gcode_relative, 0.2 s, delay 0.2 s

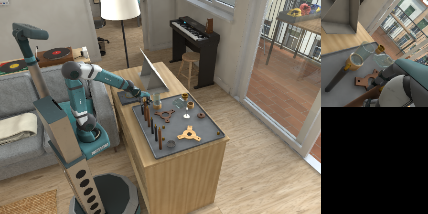R 473 -37 148, 0 0 -100, 99 -12 0, 12, tips 14 32 124, 21 60 125, 4 57 125. Base. Camera -251 -1056 1094, 51 60 -62, 74 -67 -4

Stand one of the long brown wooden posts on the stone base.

G91 G1 X1.0 Y0.3 Z22.6 A0.0 B0.0 C0.0 S0.0
